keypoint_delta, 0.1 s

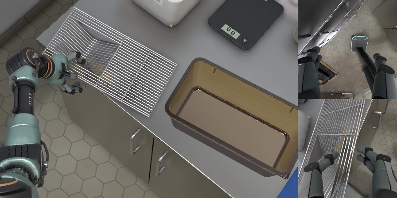R -165 1302 653, 53 80 28, -22 45 -87, 46, tips 0 -32 146, 12 31 147, -12 31 147. L -785 854 327, 0 100 0, 100 0 8, 126, tips 0 75 145, 12 -74 147, -12 -74 147. Camera 1348, 3 91 40, 100 -3 0

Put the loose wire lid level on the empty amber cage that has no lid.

R503506506500497504498501496t500500500i500500500m500500500 L500500500
